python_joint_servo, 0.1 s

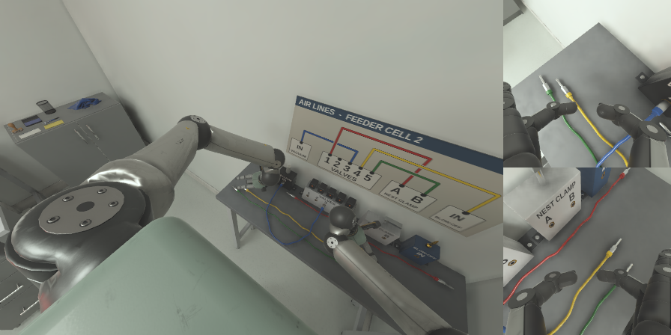R joints 40 14 -82 79 67 -107 138, 560 -142 97, 30 -47 -83, -74 -66 10, 25, tips 0 -22 129, 23 101 131, 0 20 130, -23 102 129. L joints 73 38 -106 87 -72 -45 -83, 573 344 97, 32 45 -84, 71 -70 -10, 25, tips 0 22 129, 23 -103 129, 0 -21 131, -23 -102 129. Torso joints 940. Base. Camera 120 48 805, 54 40 -74, 59 -81 0
right.servo_j([0.706, 0.247, -1.426, 1.386, 1.166, -1.868, 2.400])
right.gripper.move(0.025)
right.move_thumb(0.000, -0.022, 0.129)
right.move_index(0.023, 0.101, 0.131)
right.move_middle(0.000, 0.020, 0.130)
right.move_ring(-0.023, 0.102, 0.129)
left.servo_j([1.267, 0.661, -1.843, 1.524, -1.265, -0.784, -1.453])
left.gripper.move(0.025)
left.move_thumb(0.000, 0.022, 0.129)
left.move_index(0.023, -0.103, 0.129)
left.move_middle(0.000, -0.021, 0.131)
left.move_ring(-0.023, -0.102, 0.129)
torso.move(0.940)
base.move(0.000, 0.000, 0.000)

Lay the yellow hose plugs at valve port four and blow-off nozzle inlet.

right.servo_j([0.725, 0.268, -1.438, 1.360, 1.186, -1.944, 2.490])
right.gripper.move(0.027)
right.move_thumb(0.000, -0.023, 0.129)
right.move_index(0.023, 0.103, 0.129)
right.move_middle(0.000, 0.022, 0.131)
right.move_ring(-0.023, 0.102, 0.130)
left.servo_j([1.268, 0.616, -1.846, 1.447, -1.346, -0.728, -1.287])
left.gripper.move(0.027)
left.move_thumb(0.000, 0.023, 0.129)
left.move_middle(0.000, -0.022, 0.131)
left.move_ring(-0.023, -0.103, 0.129)
